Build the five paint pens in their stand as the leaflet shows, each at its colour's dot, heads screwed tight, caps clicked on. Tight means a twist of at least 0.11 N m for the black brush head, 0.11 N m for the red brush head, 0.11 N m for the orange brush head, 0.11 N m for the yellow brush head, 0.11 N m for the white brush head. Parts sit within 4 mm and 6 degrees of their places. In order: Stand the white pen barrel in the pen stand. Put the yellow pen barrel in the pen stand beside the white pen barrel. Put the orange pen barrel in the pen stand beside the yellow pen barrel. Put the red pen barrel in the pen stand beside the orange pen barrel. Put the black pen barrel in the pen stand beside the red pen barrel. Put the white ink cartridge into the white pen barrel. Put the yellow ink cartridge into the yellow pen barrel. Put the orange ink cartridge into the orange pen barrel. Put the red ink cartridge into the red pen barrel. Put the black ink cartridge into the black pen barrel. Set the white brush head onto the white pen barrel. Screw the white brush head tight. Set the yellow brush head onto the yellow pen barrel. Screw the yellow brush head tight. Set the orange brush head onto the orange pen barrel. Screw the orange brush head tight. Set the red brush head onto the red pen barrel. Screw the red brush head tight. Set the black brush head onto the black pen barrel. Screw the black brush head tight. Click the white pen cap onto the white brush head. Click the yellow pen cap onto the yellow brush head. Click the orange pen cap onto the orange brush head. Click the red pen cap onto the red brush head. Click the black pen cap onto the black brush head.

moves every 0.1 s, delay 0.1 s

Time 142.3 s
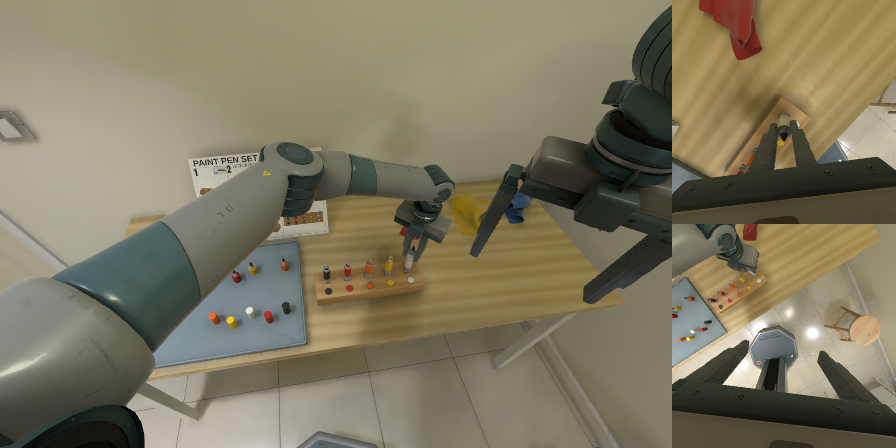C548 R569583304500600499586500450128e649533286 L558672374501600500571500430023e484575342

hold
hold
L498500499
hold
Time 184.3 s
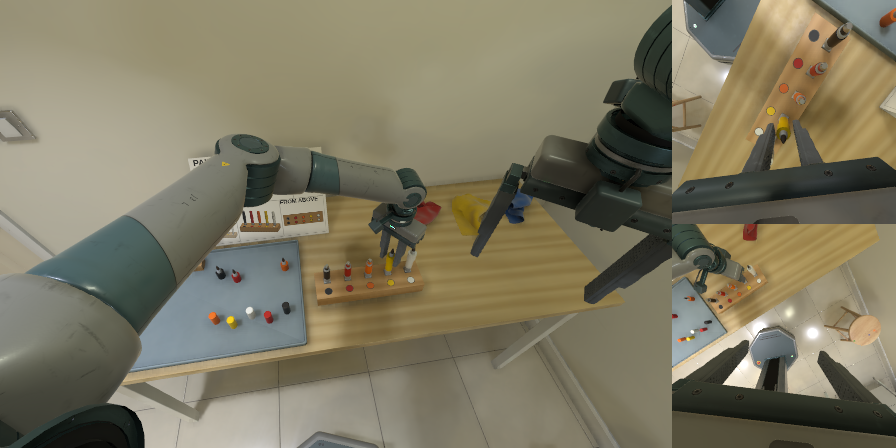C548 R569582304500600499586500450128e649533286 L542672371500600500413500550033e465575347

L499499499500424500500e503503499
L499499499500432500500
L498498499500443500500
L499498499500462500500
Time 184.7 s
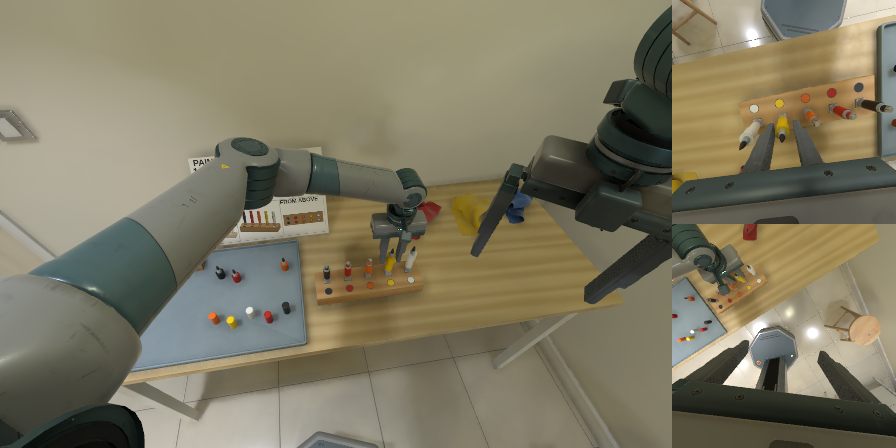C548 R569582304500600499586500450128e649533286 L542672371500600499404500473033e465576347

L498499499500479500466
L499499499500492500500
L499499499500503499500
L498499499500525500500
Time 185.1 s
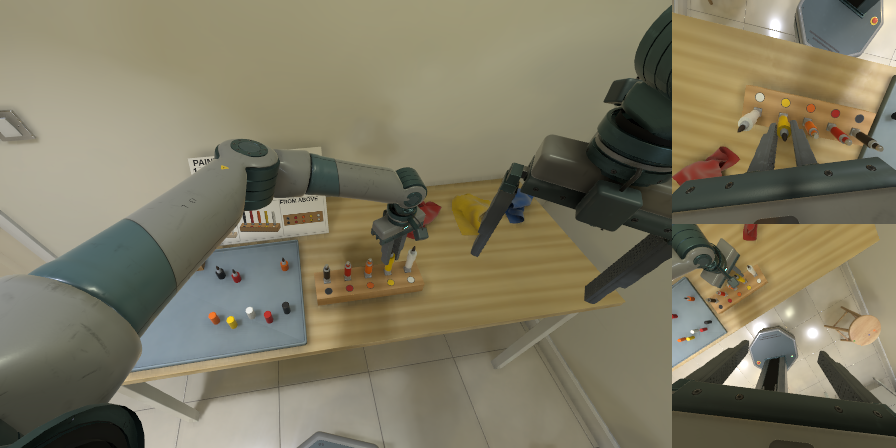C548 R569582304500600499586500450128e649533286 L542672371500600500413500450023e465576347

L497499499500548500500e503497500
L497499499500565500500
L497498499500573501500
L497498499500576501500e505496500
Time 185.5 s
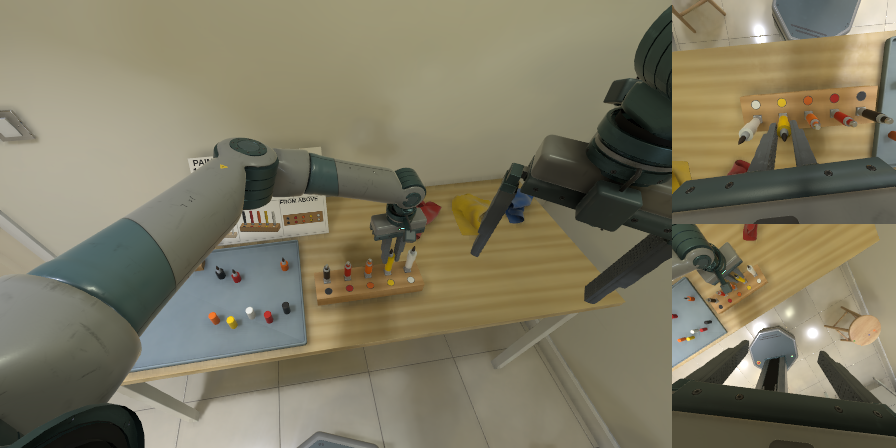C548 R569582304500600500586500450128e649533286 L542672371501600500400501498023e465576347

L498498499500577501500
L498498498500577501500
L498498498500577501500e506498499
L497499498500577501500
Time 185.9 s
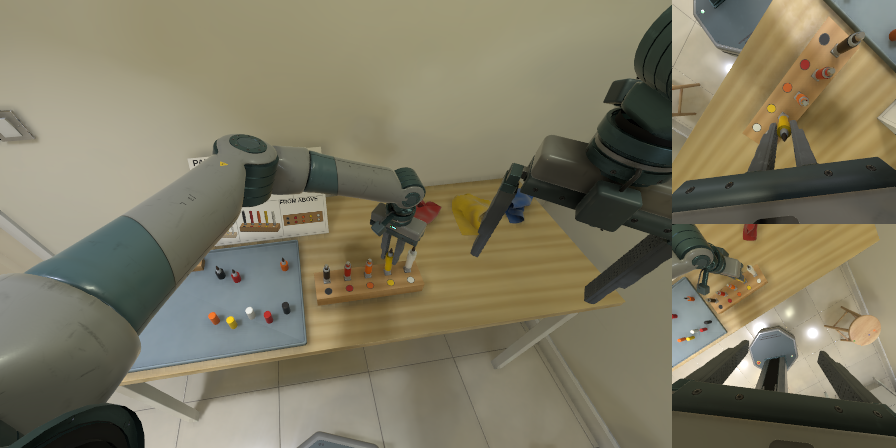C548 R569582304500600499586500450128e649533286 L542672371501600500432500573023e465574347

L498499498500577501500e506497499
L498499498500578501500
L498499498500578502500
L498499498500578502500e507498499
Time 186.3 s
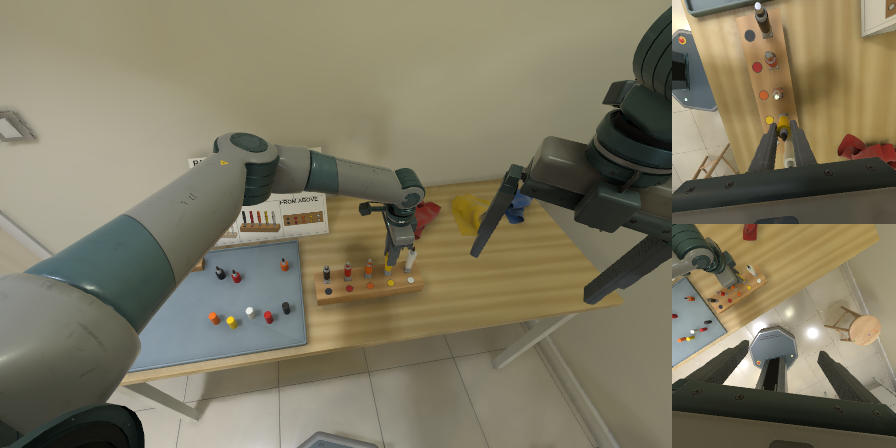C548 R569583304500600499586500450128e649533286 L542672371501600500510499600023e465574347

L498499498500577501500
L498499497500577501500e507498500
L498499497500577501500
L498499497500578501500
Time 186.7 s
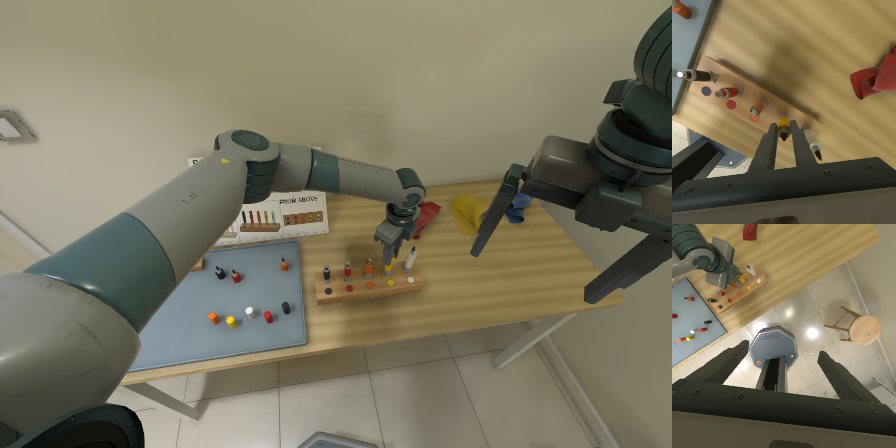C548 R569582304500600499586500450128e649533286 L542672371501600501587499550023e465572347

L497499497499578502500e508499499
L497500498499578502500
L497500497499577502500
L497500497500576502500e505500498
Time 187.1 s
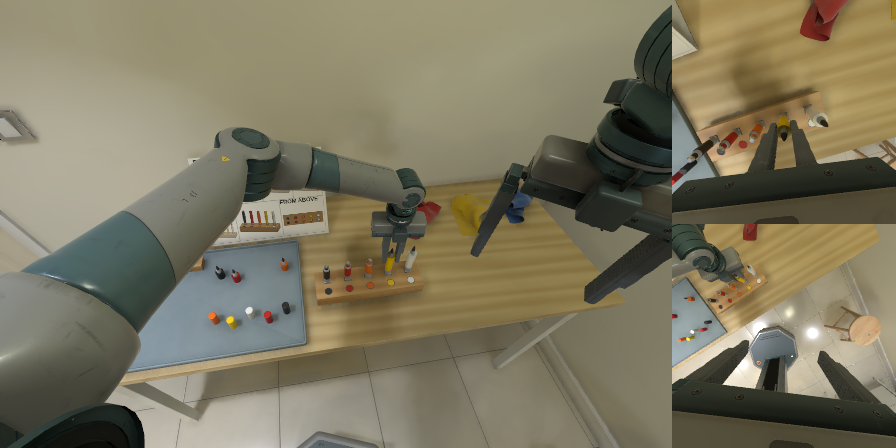C548 R569582304500600499586500450128e649533286 L542672371501600501597499477023e466572348

L496500497500569501500
L496500498500558501500
L496500498499539502500
hold
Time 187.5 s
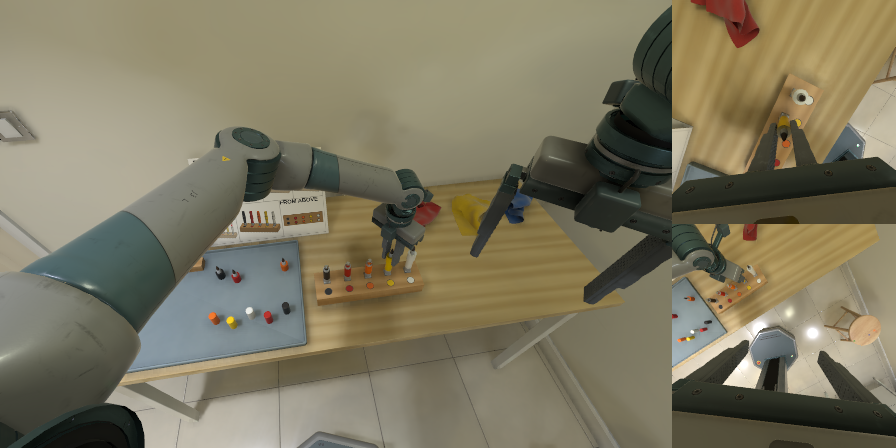C548 R569583304500600499586500450128e649533286 L542672371502600501557500418023e465572348

L497500498499509502500
hold
hold
hold
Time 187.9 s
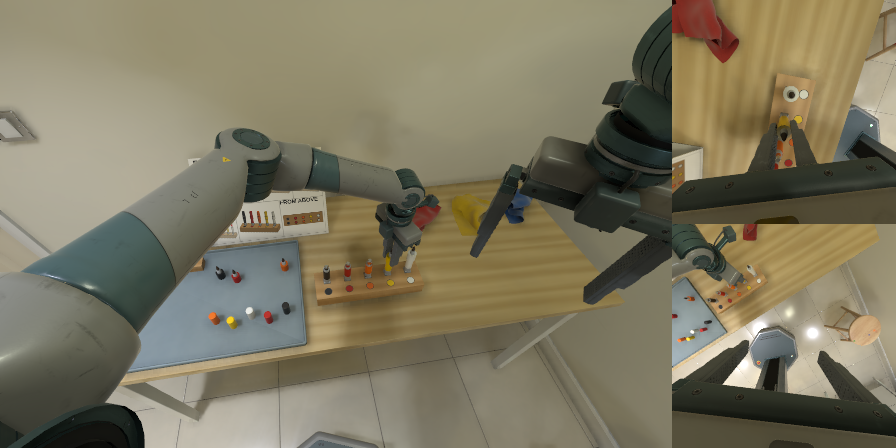C548 R569583304500600499586500450128e649533286 L542673371502600501546500411023e466572348

L497500498500499502515
L497500498500494502510
L498499499500474501500e506500499
L499499499500452500500
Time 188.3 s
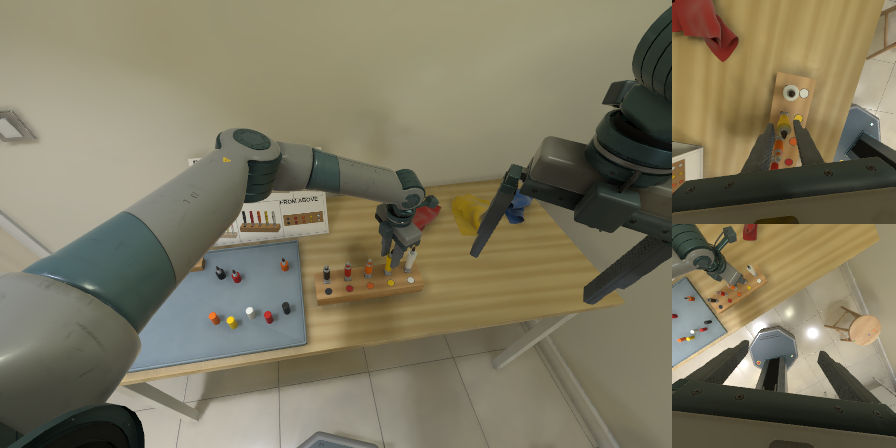C548 R569583304500600499586500450128e649533286 L542673371501600501549500413033e467572347

L499499500500435500500
L499499499499427500500e503503499
L499499499500424500500
L499499499500423500500
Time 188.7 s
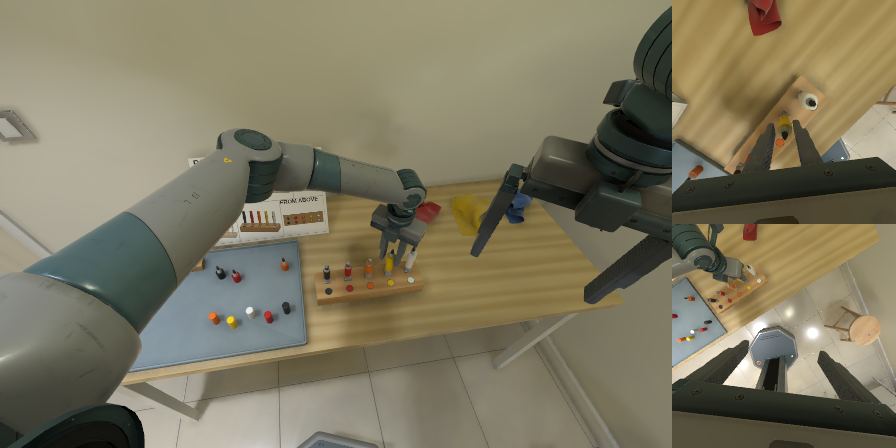C548 R569582304500600499586500450128e649533286 L542673371500600500596500474033e467572347

L498499498500423500500e502503499
L498499499500422500500
L498498499500422500500
L498498499500422500500e501504499
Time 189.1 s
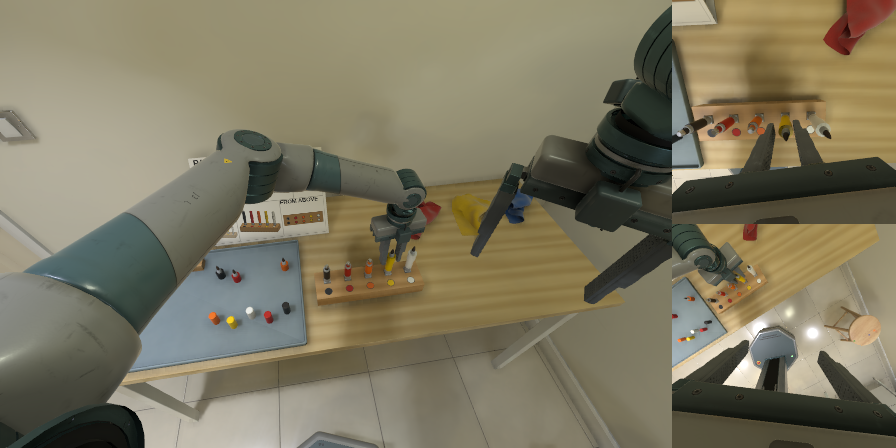C548 R569583304500600500586500450128e649533286 L542673371500600500589500546033e466573347

L498498500500423500500
L499498500500423500500e502502499
L499499500500423500500
L499499499500423500500e503502499
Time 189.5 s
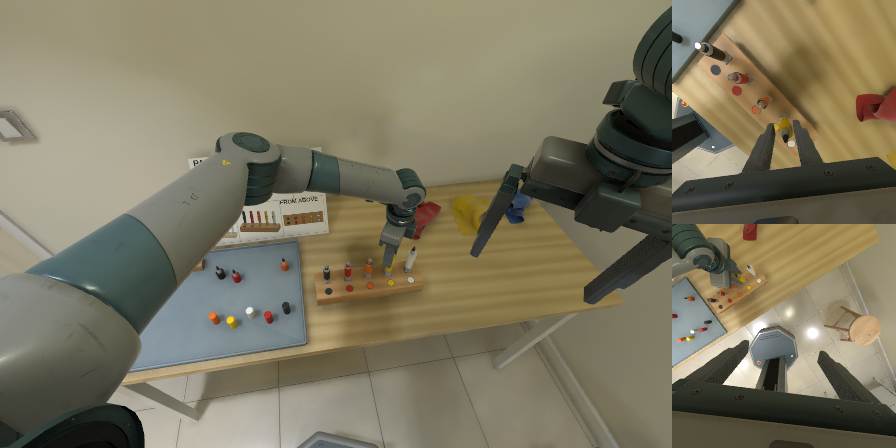C548 R569583304500600499586500450128e649533286 L542672371500600500514500599033e466574347

L499499499500423500500
L499499499500422500500
L499499499500422500500e503504499
L499499499500422500500
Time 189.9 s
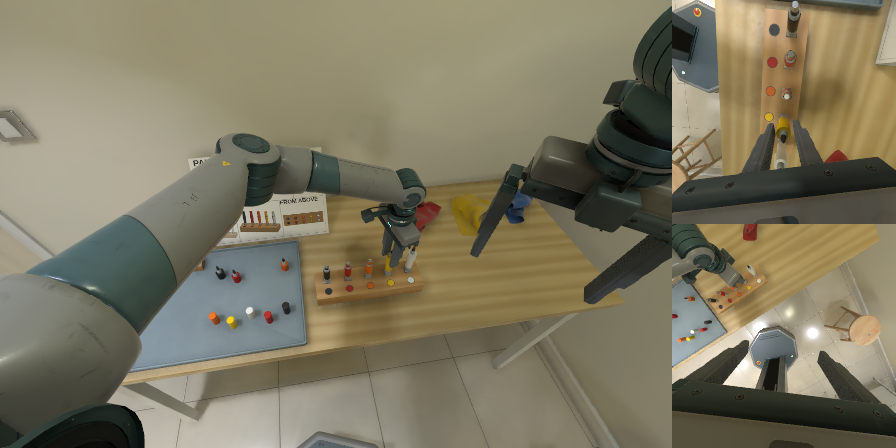C548 R569583304500600499586500450128e649533286 L542672371500600500443500582033e466575347

L499499499500423500500
L500499499500423500500e502505498
L499499499500424500500
L499499499500432500500
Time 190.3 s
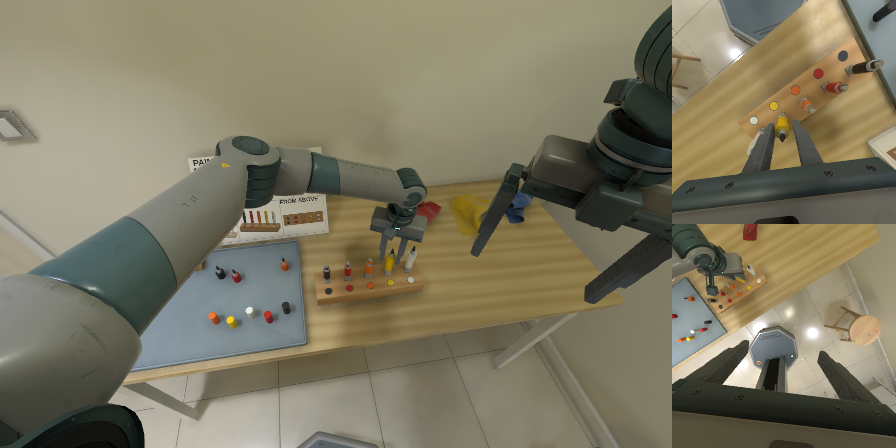C548 R569582304500600500586500450128e649533286 L542672371500600499400500501033e466576347

L499499498500443500500
L498499498500462500500
L498499499500479500484
L499499499500492499500e502499500
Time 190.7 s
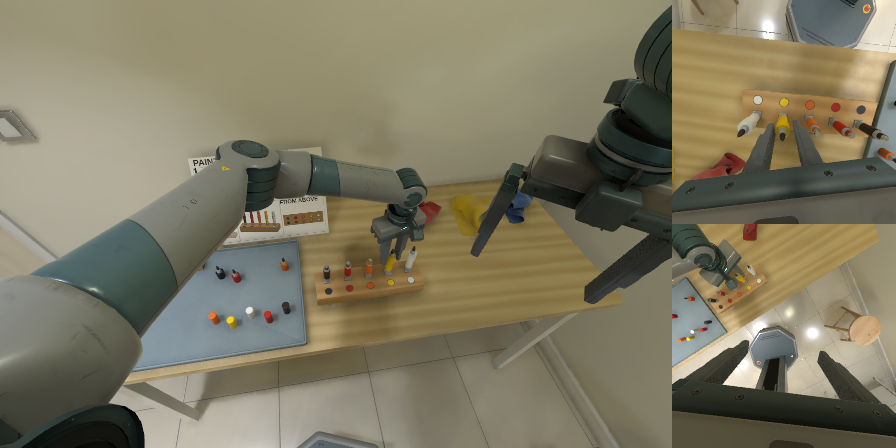C548 R569582304500600499586500450128e649533286 L542672371500600499412500452032e465577347

L499499499500503499500
L498499498500525500500
L498499498500548500500
L498499498500565500500e504497500
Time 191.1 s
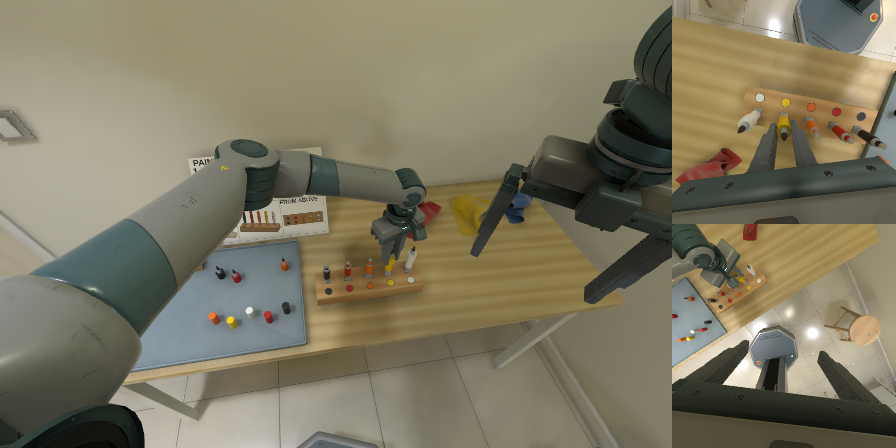C548 R569582304500600499586500450128e649533286 L542672371501600500407500463024e465576347

L497499498500573500500
L497499498500576501500
L498499498500577501500e507496500
L498499498500578501500
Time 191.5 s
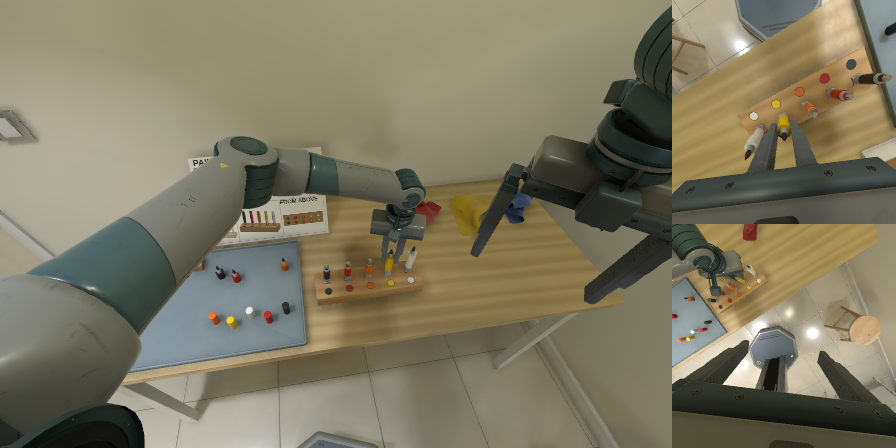C548 R569582304500600499586500450128e649533286 L542672371501600500412501548024e465575347

L498499498500578501500
L498499498500578501500
L498499498500578501500e506499499
L498498498500578501500
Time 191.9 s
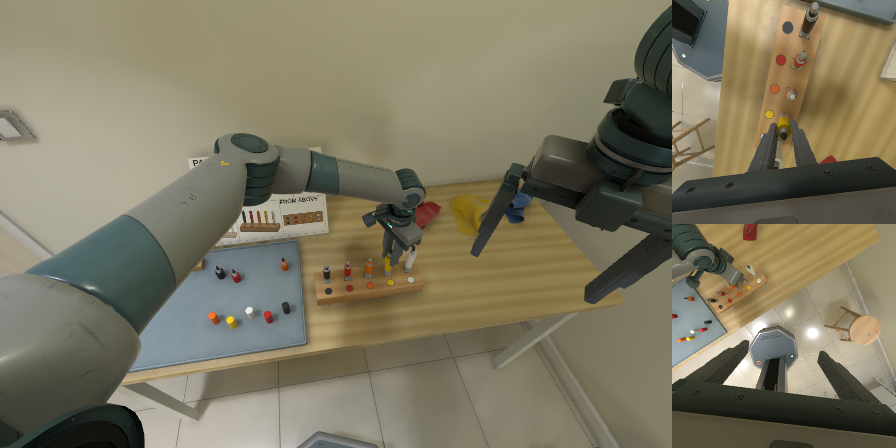C548 R569582304500600499586500450128e649533286 L542672371500600500478500598024e465574347

L498498498500578501500
L498498498500578501500e505499499
L498499498500578501500
L497499498500578501500e506497500
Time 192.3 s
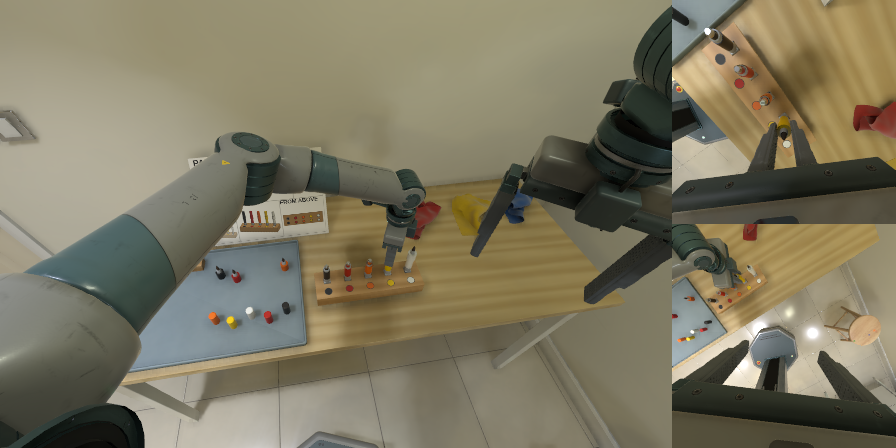C548 R569583304500600499586500450128e649533286 L542673371500600501559499581023e466574347

L497499498499578501500
L497499498499578501500
L497499498499578502500e507499499
L497499498499577502500
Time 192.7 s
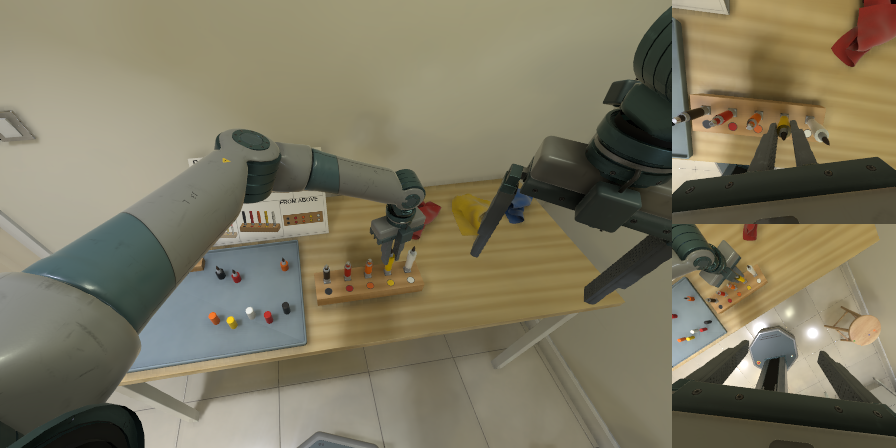C548 R569582304500600499586500450128e649533286 L542673371501600501598499520024e466572347

L497499498500570501500
L497500499500559501500
L497500499500539501500
hold
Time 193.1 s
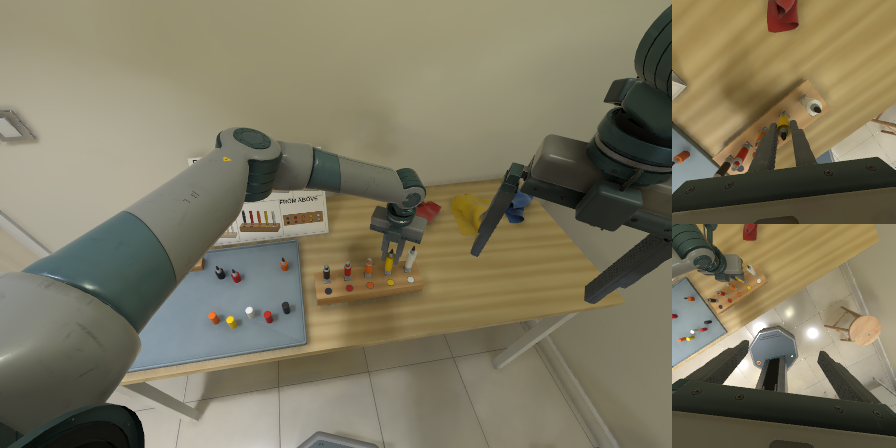C548 R569582304500600500586500450128e649533286 L542672371501600501587500450024e466572348

hold
hold
hold
hold
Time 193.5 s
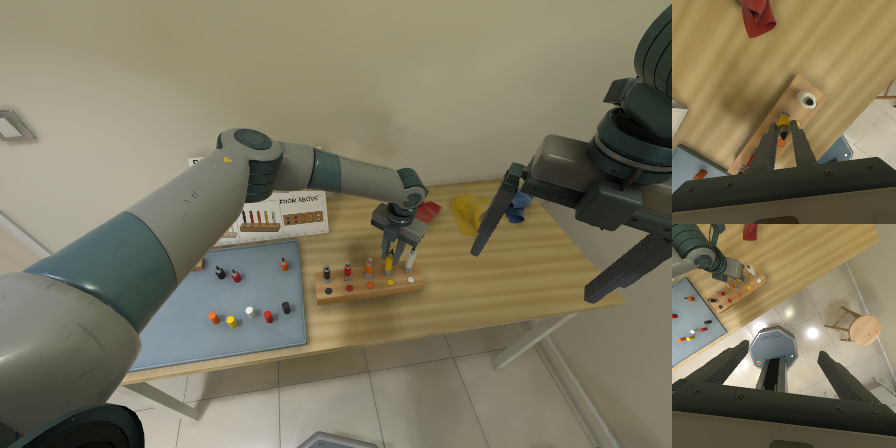C548 R569582304500600499586500450128e649533286 L542672371500600500580500440024e466572348

L497500499500501500520
hold
hold
L499499499
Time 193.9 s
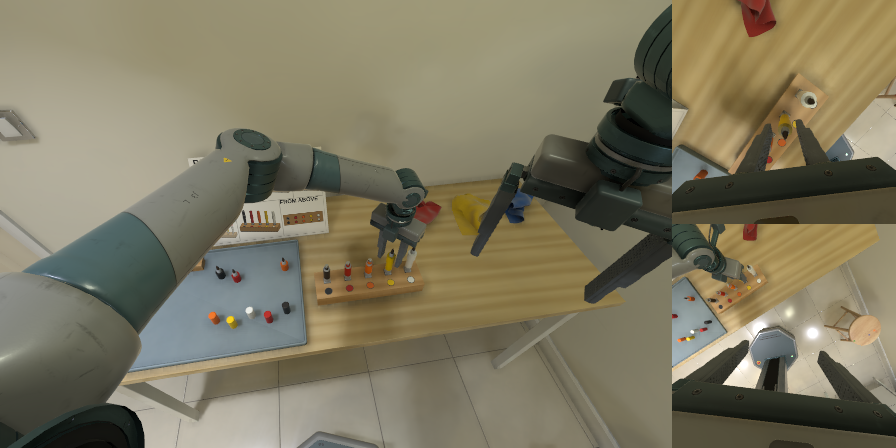C548 R569582304500600499586500450128e649533286 L542673371500600500580500440044e466572347

hold
hold
hold
hold
L499486500e503490502
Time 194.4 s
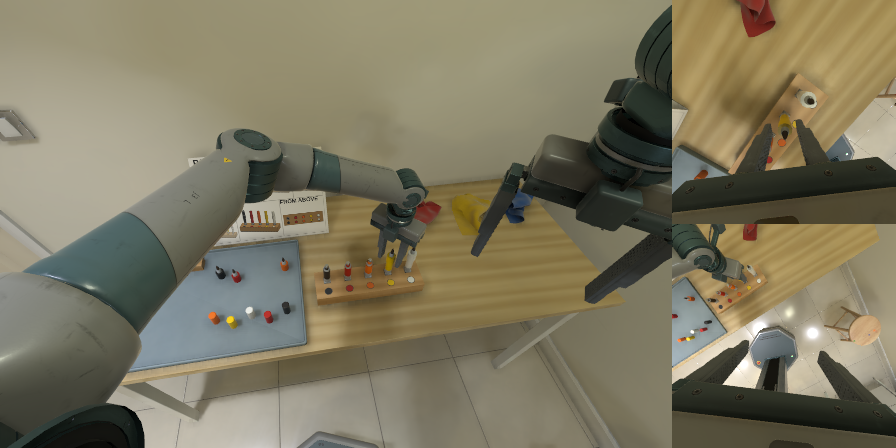C548 R569582304500600500586500450128e649533286 L542673371500600500580500440044e466572348

L499472500500498500500
L497453500500484500500
L492440500500469500500
L480437501500456500500e476461509
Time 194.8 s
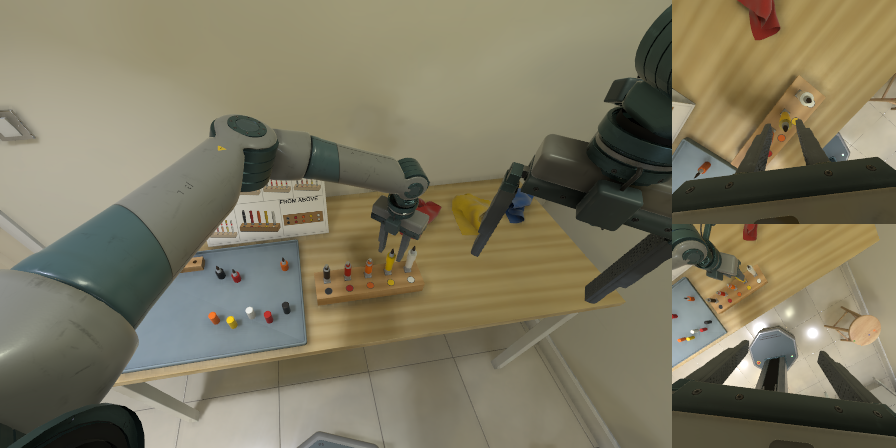C548 R569582304500600499586500450128e649533286 L541661372500600501587500451044e464564349

L464442504500450500500e461461508
L445462506500446500500e449473507
L431483508499444500500e439484504
L424507507499442500500
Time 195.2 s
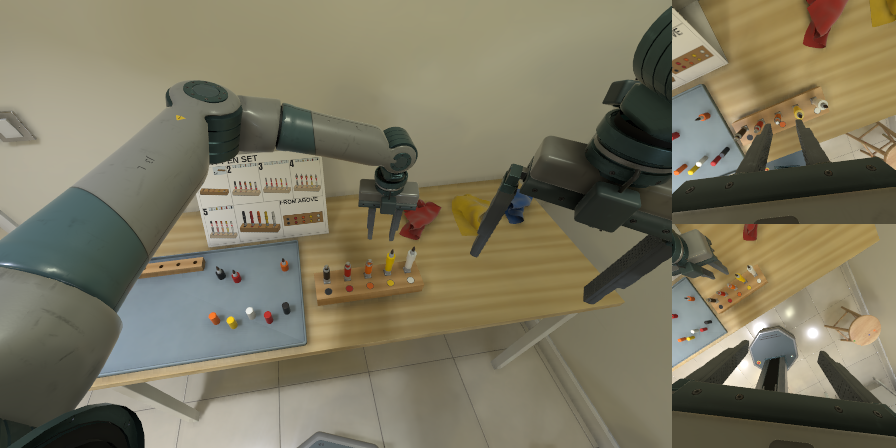C548 R569583304500600499586500450128e649533286 L527647374500600501600500506044e448554352

L424521506499441500500
L425530505499441500500
L427535505500441500500e443518491
L428537507500441500500e447518489
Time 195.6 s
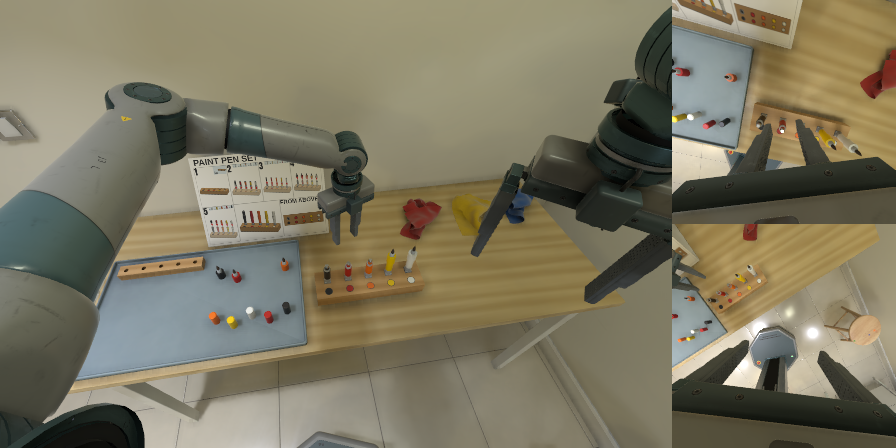C548 R569582304500600499586500450128e649533286 L504655376500600500576500565044e428557350

L428538509500441501500
L428538511499441501500
L429539511500441500500
L433540510500443500500e461524483
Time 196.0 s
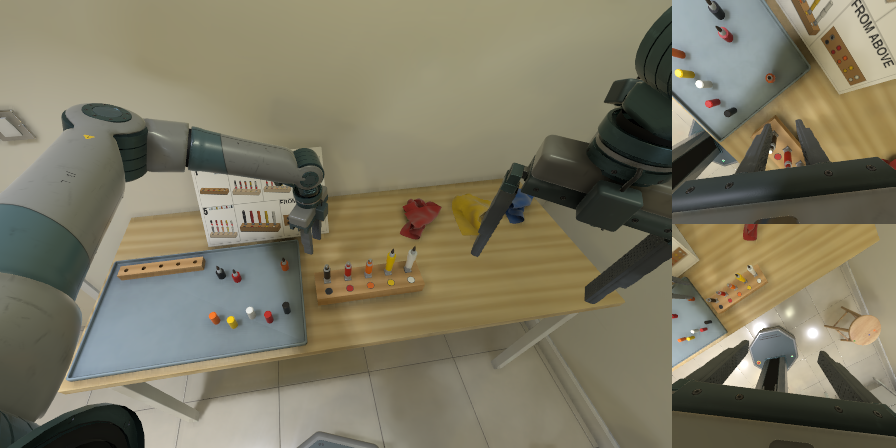C548 R569582304500600500586500450128e649533286 L482668379500600500521500598044e412564345

L439541509500446500500e468522484
L452537506500455500500
L464531504500465501500
L479519502501479501500
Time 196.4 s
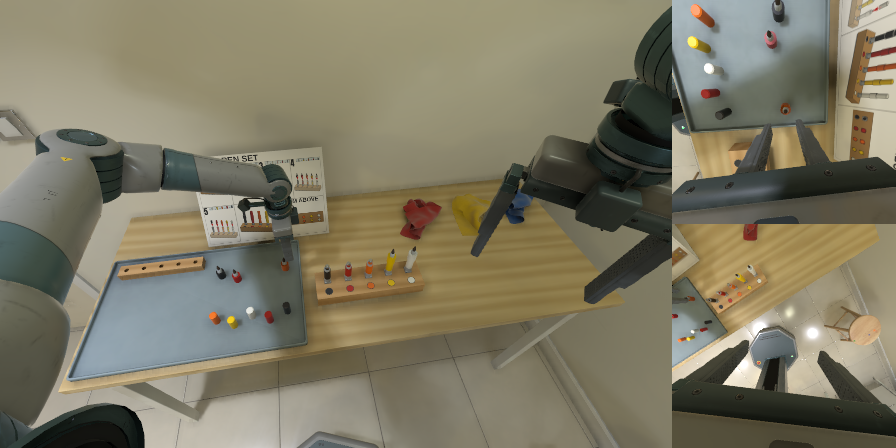C548 R569582304500600499586500450128e650533286 L465680382500600499468501595044e403570341

L490510500501489501500
hold
hold
hold
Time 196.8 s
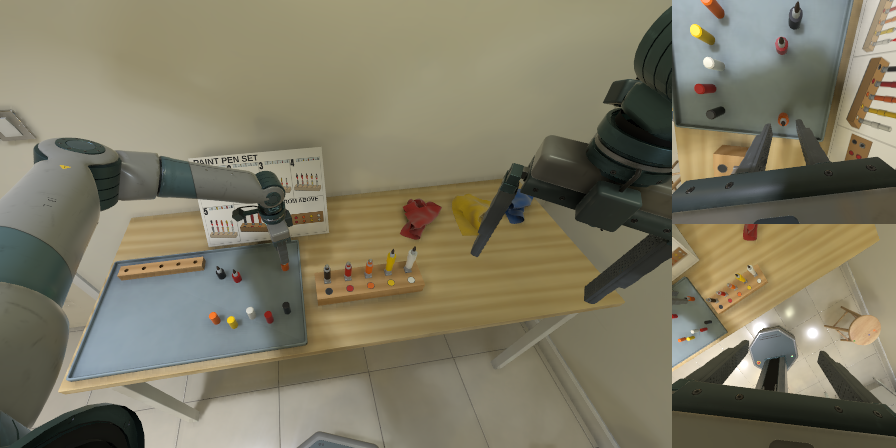C548 R569582304500600499586500450128e649533286 L462683382499600500459500591044e402572340

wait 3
L501499499
hold
hold
L501499499
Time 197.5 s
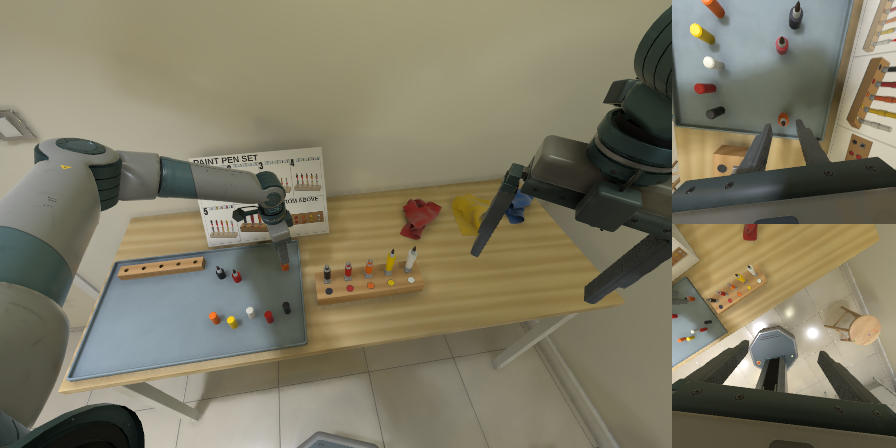C548 R569582304500600499586500450128e650533286 L463683382499600500459500591044e402572340

hold
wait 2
L500508498
L500517498
L501527498
